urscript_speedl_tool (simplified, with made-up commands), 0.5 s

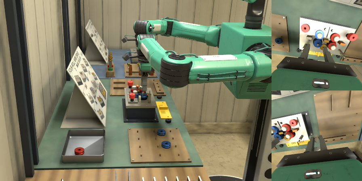R 42 472 1557, 1 100 0, -7 0 100, 19. L 51 502 1352, 0 100 0, -7 0 100, 48. Base. Camera 633, 1 36 93, 100 -3 0

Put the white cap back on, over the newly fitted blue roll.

right: speedl(in_tool([0.005, -0.153, 0.004, 0.00, 0.00, 0.00]), a=5)
right: rq_move(255)
left: speedl(in_tool([-0.008, -0.194, -0.055, 0.01, 0.00, 0.00]), a=5)
left: rq_move(145)
set_base([0.000, 0.000, 0.000])
